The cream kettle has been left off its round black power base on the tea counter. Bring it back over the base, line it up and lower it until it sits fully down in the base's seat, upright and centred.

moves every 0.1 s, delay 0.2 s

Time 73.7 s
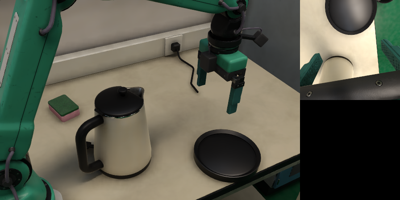C538 R539614402500600500545500411110

hold
R495498499
R487494498500499500500
R474489496500497500500
R461486493500495500493
R449484491500493500500
R443484489500492500482
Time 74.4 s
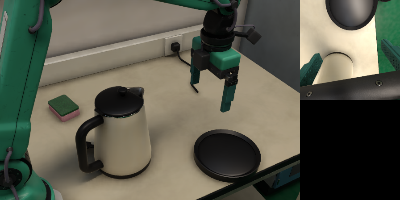C538 R531611401500600500548500412110

R440485489500491500500
R438487489500490501488
R437490489499489501500
R437492489499489501490
R437495489500489501500
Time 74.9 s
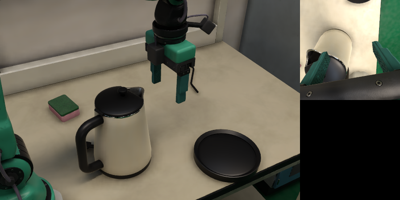C538 R505605395501600500559500420080

R437498489500490500496
R438502489500491500500
R441507489499492501500
R450510490499494501500
R463512493499496501500
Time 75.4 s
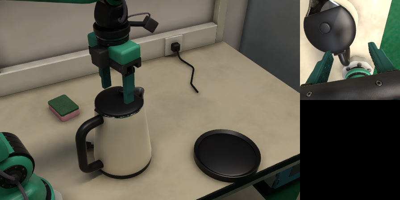C538 R478604390501600501571500429066

R478510496
R490506498500499500500
hold
R499500500
hold
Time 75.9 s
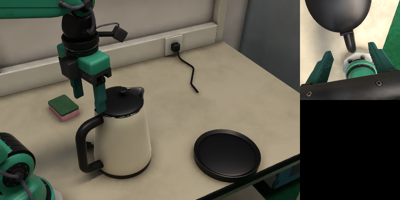C538 R468608388500600500573500432066

hold
R501504501
R502511503
R503522504
R504533505
R504541505
R504544505500501500500
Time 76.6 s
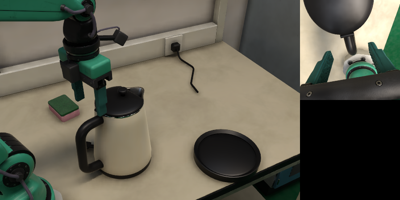C538 R468613389500600500573500432066

R503541504
R502535502
R501528501
R501521501
R501513501
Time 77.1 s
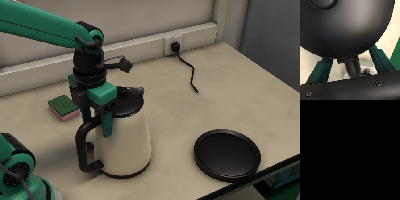C538 R470631391500600500573500432066

hold
R500502500
R500501500500500500460
R500500500500500500460
R500500500500500500460
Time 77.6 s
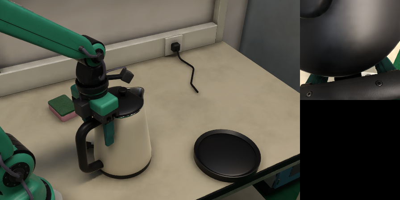C538 R470635391500600500573500432066

R500500500500500500460
R500500501500500500463
hold
hold
hold
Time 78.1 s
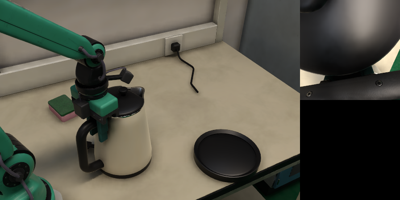C538 R470635391500600500573500432024

R501494501
R502487501
R504477501
R508470501
R511471502
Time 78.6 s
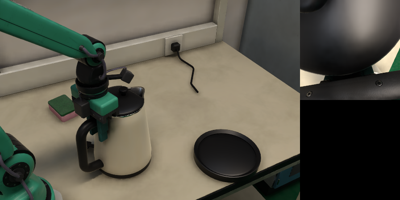C538 R470634391498600498573500432024

R511473501
R508482501
hold
R502495501
hold
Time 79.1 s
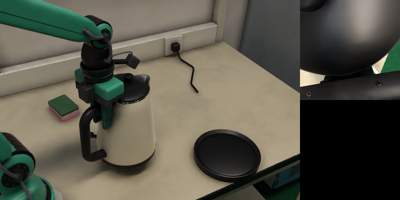C538 R473624391498600498573500432024

R501496501503500497500
hold
hold
R508494501
R517493500
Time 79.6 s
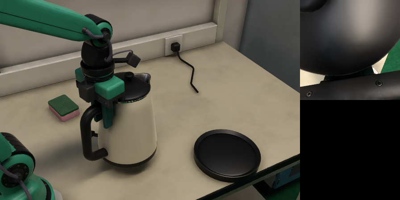C538 R473624391499600499573500432024

R530491500503500497500
R540490500
R551489501
R558490501
R562491500
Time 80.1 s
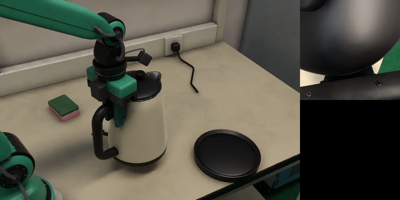C538 R484623391500600500573500432024

R563492500
R563494500
R564495500
R563497500
R563499500
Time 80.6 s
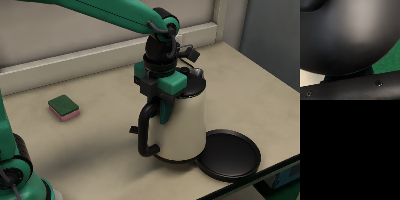C538 R511621391499600500573500432024

R558503501
R551505501
R538507501
R526507501
R514504501
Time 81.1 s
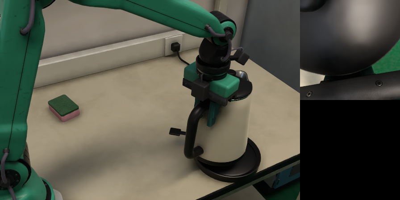C538 R536624391499600500573500432024

hold
hold
hold
hold
hold
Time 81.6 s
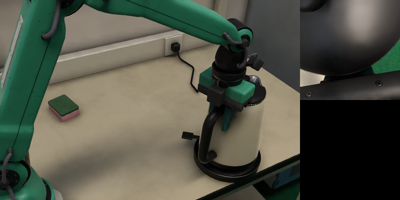C538 R541626391500600500573500432024

hold
R501495501
hold
hold
hold
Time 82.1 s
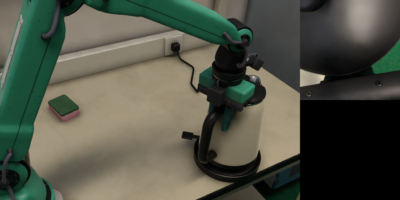C538 R541626391500600500573500432024

R500499501
R500502501
R500505500
R500505500
R500505500
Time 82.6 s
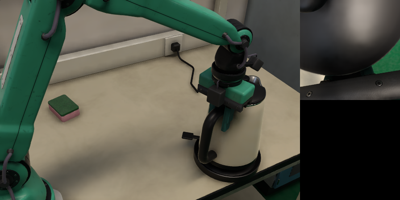C538 R541628391500600500573500432024

R500504501
R501501501
hold
hold
hold
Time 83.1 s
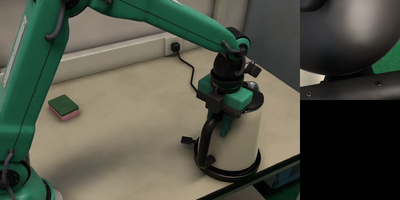C538 R541631391500600500573500432024

R501500501500500500540
R501500501500500500540
R500500500500500500540
R499501500500500500536
hold
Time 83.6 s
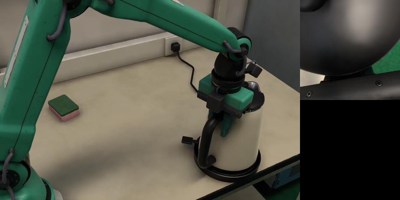C538 R541631392500600500573500432041

hold
R499497499
R499490499
R498479497
R496468496
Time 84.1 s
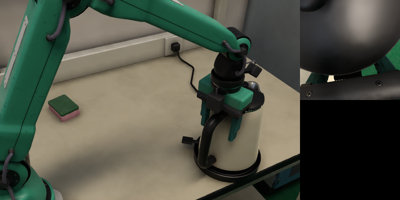C538 R541631391500600500573500432066

R493459493
R491452491
R490451489
R488454488
R488462488
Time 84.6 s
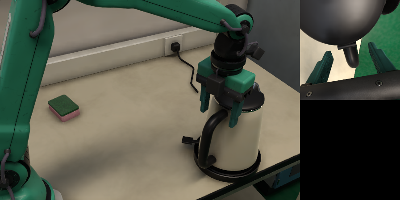C538 R539614389500600500573500432066

R490471490500500500500
R493482493
hold
hold
hold
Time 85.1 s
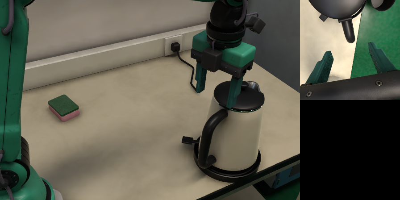C538 R534600384500600500573500432066

R500500500
hold
R500500499
hold
hold
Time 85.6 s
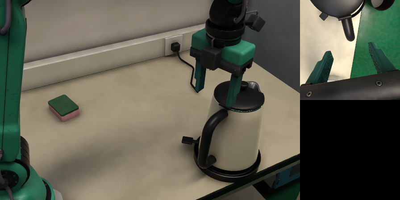C538 R534600384500600500573500432066

hold
hold
hold
hold
hold
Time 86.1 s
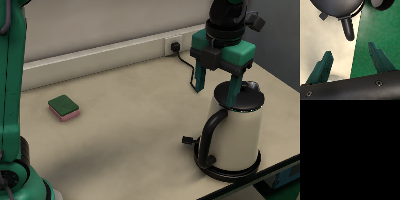C538 R534600384500600500573500432066

done
